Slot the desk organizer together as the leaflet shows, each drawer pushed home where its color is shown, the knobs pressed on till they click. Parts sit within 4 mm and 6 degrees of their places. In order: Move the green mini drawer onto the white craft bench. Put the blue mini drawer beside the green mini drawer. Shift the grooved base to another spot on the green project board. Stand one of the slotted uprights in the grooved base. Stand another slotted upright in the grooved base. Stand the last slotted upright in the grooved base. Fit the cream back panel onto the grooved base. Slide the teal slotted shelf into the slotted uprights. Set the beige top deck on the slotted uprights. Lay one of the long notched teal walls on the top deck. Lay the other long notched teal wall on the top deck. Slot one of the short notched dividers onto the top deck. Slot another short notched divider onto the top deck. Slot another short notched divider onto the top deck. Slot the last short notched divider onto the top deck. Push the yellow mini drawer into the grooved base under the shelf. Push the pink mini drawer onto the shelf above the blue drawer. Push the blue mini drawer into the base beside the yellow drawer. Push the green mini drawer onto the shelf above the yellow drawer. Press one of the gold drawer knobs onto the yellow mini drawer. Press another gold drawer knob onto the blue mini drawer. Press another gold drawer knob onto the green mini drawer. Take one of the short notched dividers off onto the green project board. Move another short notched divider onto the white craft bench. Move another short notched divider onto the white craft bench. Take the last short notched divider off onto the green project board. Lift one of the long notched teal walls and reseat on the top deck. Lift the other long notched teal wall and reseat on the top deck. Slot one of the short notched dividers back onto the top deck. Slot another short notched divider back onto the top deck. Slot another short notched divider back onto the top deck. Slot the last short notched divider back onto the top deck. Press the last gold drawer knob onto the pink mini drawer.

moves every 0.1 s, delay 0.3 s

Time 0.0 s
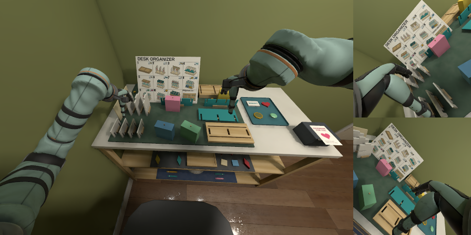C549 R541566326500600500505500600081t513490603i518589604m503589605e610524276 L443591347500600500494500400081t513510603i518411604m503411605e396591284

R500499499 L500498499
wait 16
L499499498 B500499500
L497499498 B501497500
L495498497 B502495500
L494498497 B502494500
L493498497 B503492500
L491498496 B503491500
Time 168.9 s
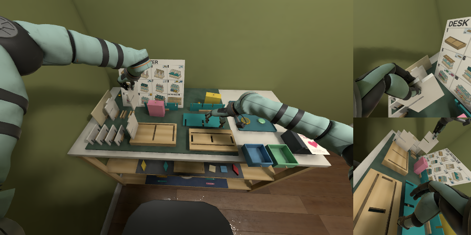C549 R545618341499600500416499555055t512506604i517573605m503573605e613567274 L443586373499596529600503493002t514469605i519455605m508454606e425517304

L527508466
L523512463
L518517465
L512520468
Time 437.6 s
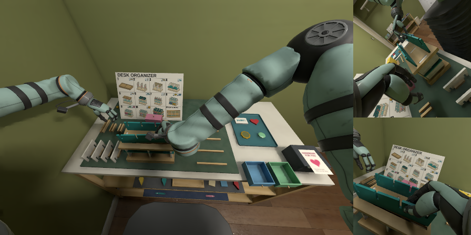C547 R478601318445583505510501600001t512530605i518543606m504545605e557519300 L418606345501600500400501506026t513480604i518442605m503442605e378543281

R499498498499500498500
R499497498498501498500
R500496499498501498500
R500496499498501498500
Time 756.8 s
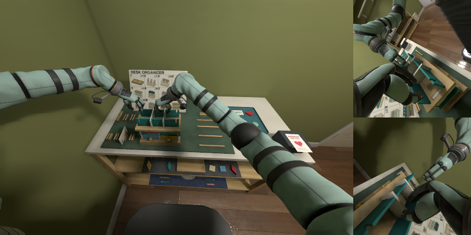C546 R482604359501599517400500506024t512521604i518558605m503558605e554578301 L449598360501598517400500508025t513479604i518442606m504442605e391536295

hold
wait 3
R503499499 L502498499
R504499499
hold
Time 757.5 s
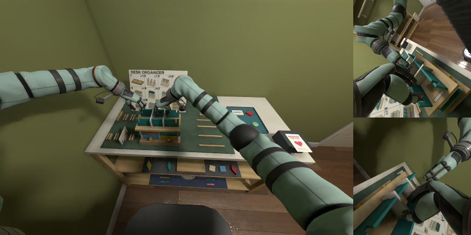C546 R482606359501599517400500506024t512521604i518558605m503558605e553579301 L451598360502598518400500508025t513479604i518442606m504442605e392536296

L501498498
R501498499 L501498498
hold
R501500498
R501503498
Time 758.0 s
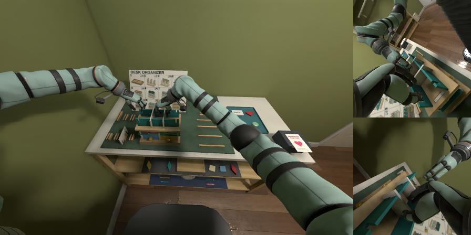C546 R483606359501599517400500506024t512521604i518558605m503558605e553580301 L451598360502598518400500508025t513479604i518442606m504442605e392536296

R501505499
R500505499m500499500
R500504498m501500500
R500503498t501507499i500496499m500498499
R500502498t500502500i500498500m500497500
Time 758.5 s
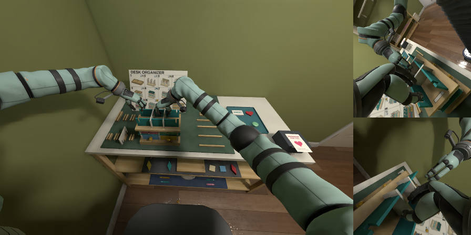C546 R483608359501599517400500506024t512521604i518558605m503558605e553580300 L451598360502598518400500508025t513479604i518442606m504442605e392536296

Rt500503501i500497501m500496501
Rt500502501i500498501m500496501
Ri500496500m500495500
Rt500504500i500494500m500494500
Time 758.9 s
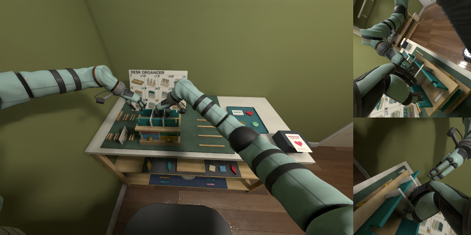C546 R482610359501599517400500506019t513524603i518555604m503556605e553581300 L451598360502598518400500508025t513479604i518442606m504442605e392536296

Rt500504500m500494500
Rt500504500i500495500m500495500
Rt500504500i500494500m500494500
Rt500505500i500494500m500495500
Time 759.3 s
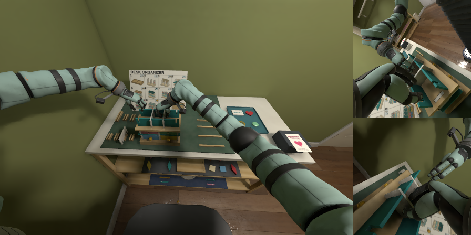C546 R482610359501599517400500506012t513527604i518552605m503551605e553582300 L451598360502598518400500508025t513479604i518442606m504442605e392536296

Rt500502499m500498499
R501499499t501514495i499492496m500495497
Rt503525488i498486492m501492495
Rt504530484i498483490m501490494
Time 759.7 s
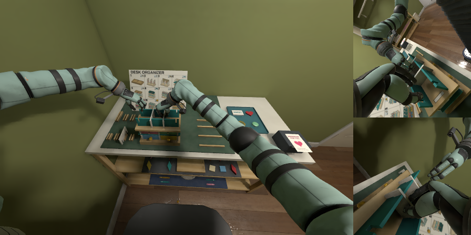C546 R482610359501599517400500506004t513529605i518546606m503545606e553582300 L451598360502598518400500508025t513479604i518442606m504442605e392536296

Rt504529485
Ri499482490m500489494
hold
hold
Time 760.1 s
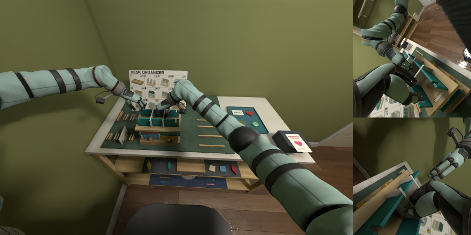C546 R482610359501599517400500506000t513532604i517544605m504545605e553582300 L451598360502598517400500508025t513479604i518442606m504442605e392536296

hold
R501497498
R501495498
R501493498
R501493499
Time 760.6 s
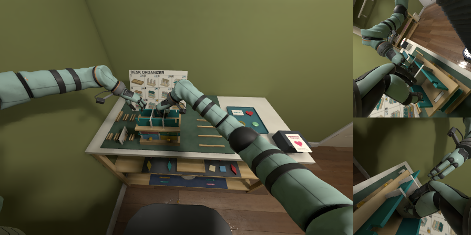C546 R482610359501599517400500506000t513532604i518544605m501544605e553582300 L451598360502598518400500508025t513479604i518442606m504442605e392536296

R501493499
R501493498
R501493498
R502493499
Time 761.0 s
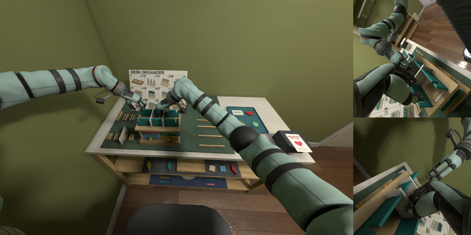C546 R482609359501599517400500506000t513532604i518544605m501544605e553581300 L451598360502598518400500508025t513479604i518442606m504442605e392536296

R502493499
R501493499t503529485i498482491m503489494
R501494499
R501494499
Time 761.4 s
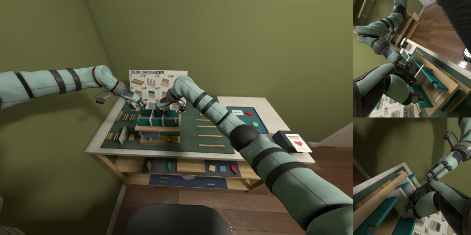C546 R482606359501599517400500506000t513532604i518544605m501544605e553580301 L451598360502598518400500508025t513479604i518442606m504442605e392536296

R501493498
R501492498
R502493499
R502493499
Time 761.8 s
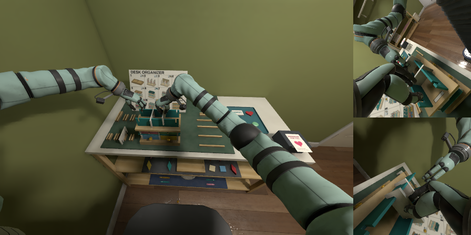C546 R482604359501599517400500506000t513532604i518544605m501544605e553579301 L451598360502598518400500508025t513479604i518442606m504442605e392536296

hold
R501497498
hold
Rt502529485m503488493
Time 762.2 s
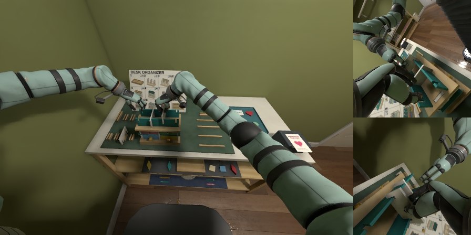C546 R482602359501599517400500506000t513532604i518544605m501544605e553577302 L451598360502598518400500508025t513479604i518442606m504442605e392536296

hold
R501496498
R501494498m499490494
R504491498
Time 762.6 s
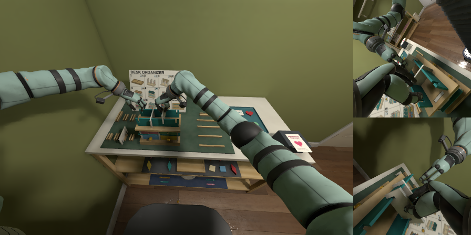C546 R482601359501599517400500506000t513532604i518544605m502544605e553577302 L451598360502598517400500508025t513479604i518442606m504442605e392536296

R507488498
R515487497 L503499499
R525487496t504528486i498483491m499488494 L505499499
R535490495 L507499498500499500500
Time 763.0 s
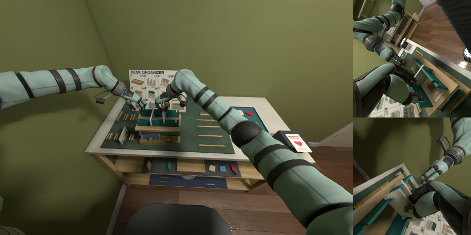C546 R483599359501599517400500506000t512532604i518544605m506545605e554576302 L451598360502598517400500508025t513479604i518442606m504442605e392536296

R544493494 L508499498
R549496494t506528485 L508499499
R549498494 L508499498
R548501494 L507500498
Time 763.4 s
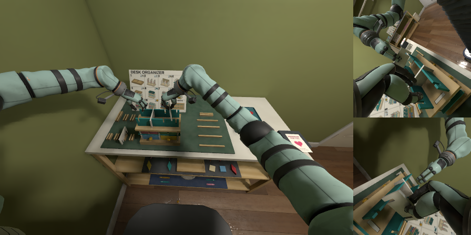C546 R493595358501598517400499506000t511532604i517544605m507546606e563577302 L453598360502598517400500507025t513479604i518442606m504442605e393536296

R546506493m496487492 L506500498
R545512492e528513484 L506500499
R545516492 L506500499
R545519492t507528485m496486492 L506500499
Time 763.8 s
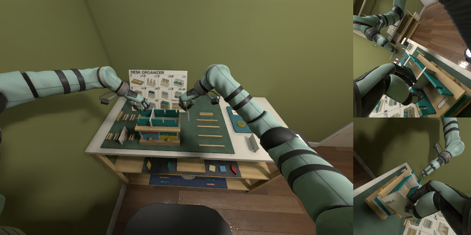C546 R513594355500598518400499506000t511532604i517544605m508546606e579579297 L456599360501598517400500507025t513479604i518442606m504442605e393536297

R544520492 L506500498
R543520492 L506500498
R543519493 L506500498
R543519493e516509480 L505500499
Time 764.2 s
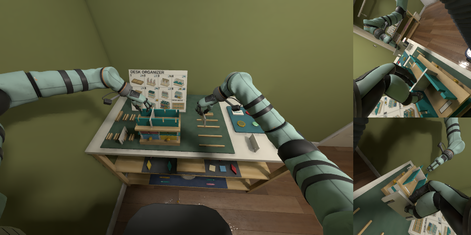C546 R533601351500598517400499506000t511532604i517544605m508546605e592585288 L458599360502598517400500507025t513479604i518442606m504442605e395536298

R543519492e514509480 L505500499
R542519492t507528485m499487493 L505500499
R541518492 L505500498
R542518492 L505500499
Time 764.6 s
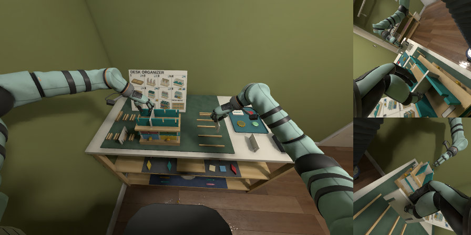C546 R552611348500598517400499506000t512532604i517544605m506545605e601589279 L460600360501598517400500507025t513479604i518442606m504442605e396537299

R544519493m502491495 L505500499
R543518493t503528485i499480490m502494497 L505500499
R540518493 L505500499
R533518494t501528486m500493496 L504500499
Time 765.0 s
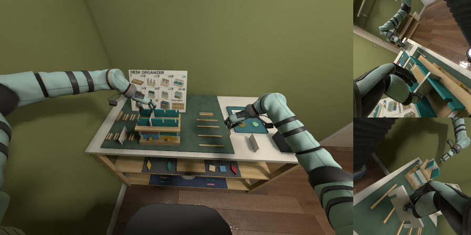C546 R570620345500599517400499506000t516532604i517545605m502542604e607592270 L463601360501598517400500507025t513479604i518442606m504442605e397537300

R524517495 L502501499
R515517496 L501503499
R508516498t500527486i498479489 L501504499
R504516499 L500503499
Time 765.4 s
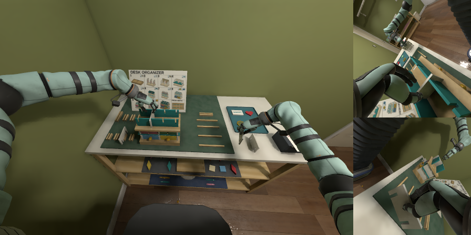C546 R588628342500599517400499506000t517533604i518546606m503542604e610593264 L465601360501598517400500507025t513479604i518442606m504442605e398537301

R502515499 L500503499
R502514499t499527486 L500503499
R503515499 L500503498
R502514499 L500503498
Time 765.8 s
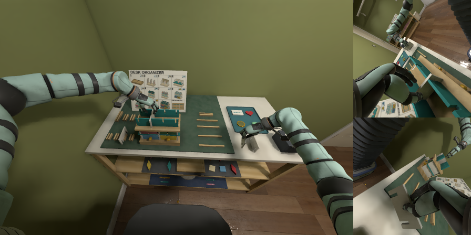C546 R593637341500599517400499506000t517533604i518546606m502542604e609595264 L466603360501598517400500507025t513479604i518442606m504442605e399538302

R501512499t498527486m502493496 L500503499
R501508500 L500502500
R500505500 L500500499
L500499498
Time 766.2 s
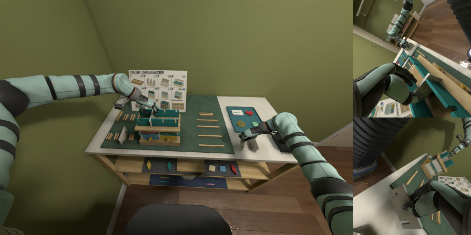C546 R594644341500599517400499506000t517533604i518546606m502542604e607597264 L466605360501598517400500507025t513479604i518442606m504442605e399539302

L500499499
hold
Rt497527486m500491495
hold
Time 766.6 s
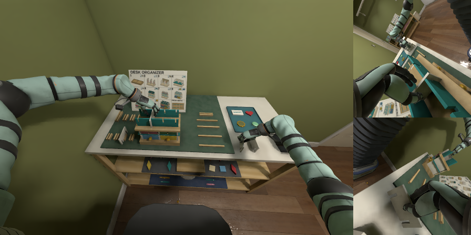C546 R594647342500599517400499506000t516533604i518546606m504543605e606598265 L466606360501598517400500507025t513479604i518442606m504442605e399540302

hold
hold
R498498499 L498499498
hold
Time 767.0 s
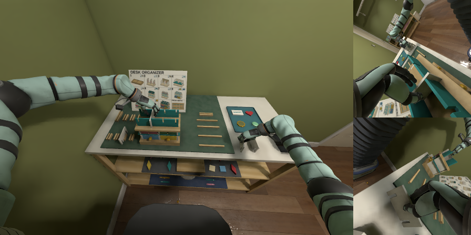C546 R594647342501599517400500506000t515533604i518546606m505543605e606598265 L466606360501598517400500507025t513479604i518442606m504442605e399540302

hold
hold
R499499499500500501500 L500500500
R500500499501500502500 L500502500
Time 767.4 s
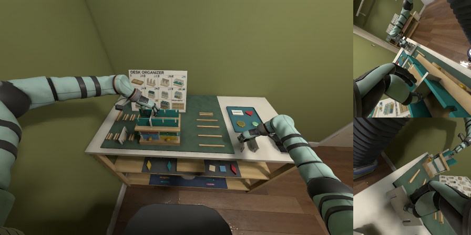C546 R594647342501599517400500506000t515533604i518545605m506544605e606598265 L466607360501598517400500507025t513479604i518442606m504442605e399540302

R500500499501500503500i498481490m499489494 L501503500
R500500498501500503500 L501503499t500498500i500502500m500503500
R499500498501500503500 L500502499t500496499i500504499m500501499
R499500499501500503500i498482491m496488493 L500502499t500498500i500503500m500502500
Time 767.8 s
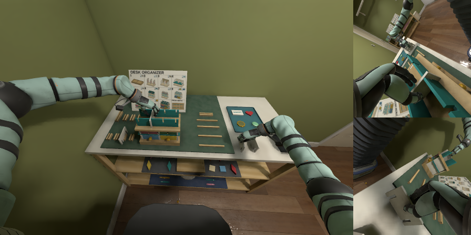C546 R594648342498598518400497506000t514533604i518545605m506544605e605598265 L466608360501598517400500507025t513479604i518442606m504442605e399541302

R500500499501500502500 L500502499t500499500
R500499499501500502500 Lt501491497i499506498m500503499
Rt502528485i498483491m496486492 Lt500499500i500502500m500501500
L499499498t500498500i500503500m500501500
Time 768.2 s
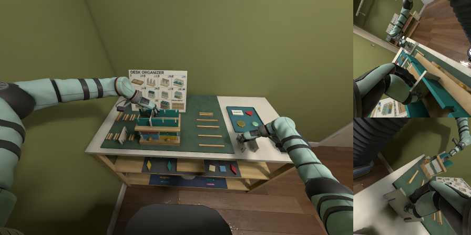C546 R594648342494598519400493506000t512532604i518544605m508545606e605599265 L466609361501598517400500507020t513476604i518445605m504443605e400542303

R500498498501500500500 Lt500492498i500506498m500503499
Rt504528485i498485492 Lt500499501i500503500m500504500
Lt500500501i500502501
Lt499506501i500496501m500503501
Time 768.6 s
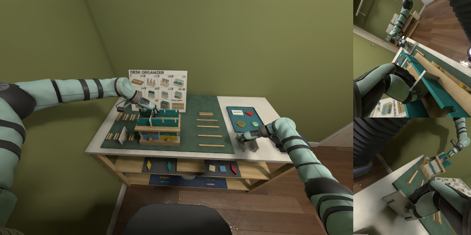C546 R594648342492598520401491506000t511532604i518543605m506546606e605599265 L466610360501598517400500507014t513473604i518449605m504445605e400542303

Lt500504501m500504501
Rt506528486i499484492 Lm500504500
Lm500505500
Lm500505500
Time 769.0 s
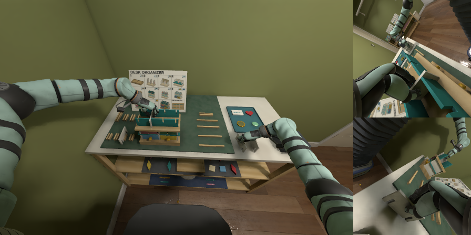C546 R594648342492598520401491506000t510532604i517544605m506546606e605599264 L466610360501598517400500507011t513473604i518450605m504449605e400542303

R499499499 Li500499501m500505500
Lt500491498i500503499m500502499
Lt502480493i500511496m500504496
Lt503471487i499517493m500507495
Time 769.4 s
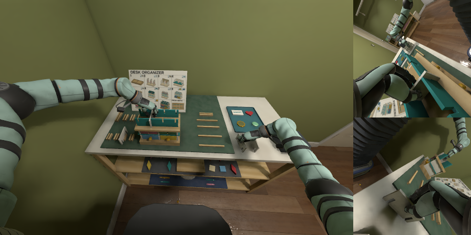C546 R594648342492598520401491506000t511532604i517544605m506545606e605599264 L466610360501598517400500507011t513475605i518448605m504455606e400542303

Li499514494m500510494
Rt506528485m499485490 Li499513494m501513493
hold
Rm500486492 Li500513494
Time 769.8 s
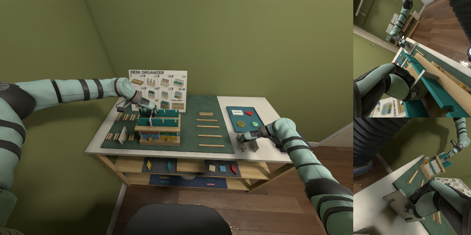C546 R594649342492598520401491506000t511532604i517544605m506545606e605599264 L466610360501598517400500507000t513467603i517454603m503454605e400542303

Rt506528485i499482491m501490495 Lt504476488
Rm502492497
hold
Rt503528485i498483491m501490494
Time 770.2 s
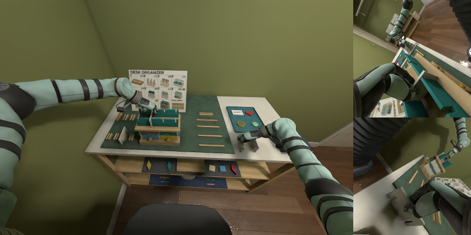C546 R594649342492598520401491506000t513532604i517545605m502543604e605599264 L466610360501598517400500507000t512467603i516455603m501455605e400542303

Rm500488492
hold
Rm499486492
Rm500489493
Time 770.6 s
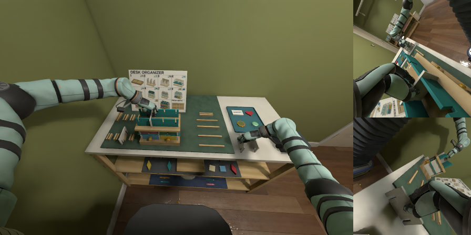C546 R594649342492598520401491506000t515532604i519545605m506544605e605599264 L466610360501598517400500507000t512468603i516455603m501455605e400542303

Rm500490495
Rt502528485m502494497
hold
Lt503476488m503513493
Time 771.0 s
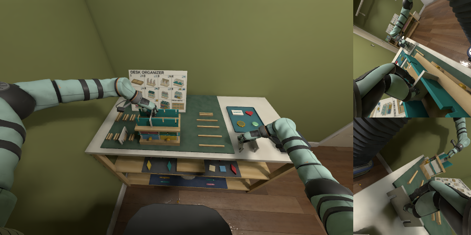C546 R594649342492598520401491506000t515532604i518546605m501543604e605599264 L466610360501598517400500507000t512468603i516455603m501455605e400542303

Rt501527486m501491495
hold
Lm498512494
Rt501527486m503493496
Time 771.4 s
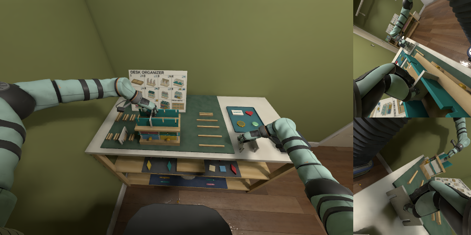C546 R594649342492598520401491506000t515533604i519546605m503544605e605599264 L466610360501598517400500507000t512467603i516455603m504455605e400542303

hold
hold
Rt500527486m501489494
hold
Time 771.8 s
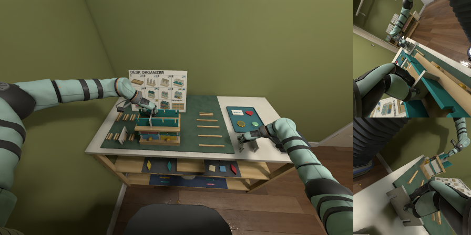C546 R594649342492598520401491506000t515533604i518546605m502544605e605599264 L466610360501598517400500507000t513468603i517455603m507455605e400542303

hold
Rm502490495
hold
hold
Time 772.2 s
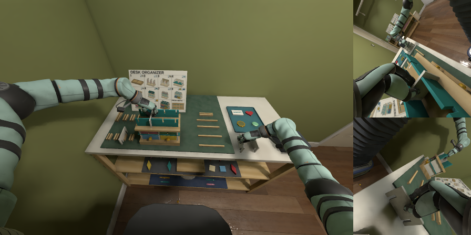C546 R594649342492598520401491506000t514533604i519546605m502544605e605599264 L466610360501598517400500507000t513468603i517455603m507455605e400542303

hold
Rt501526486m501489493
Lt503476488m497513493
hold
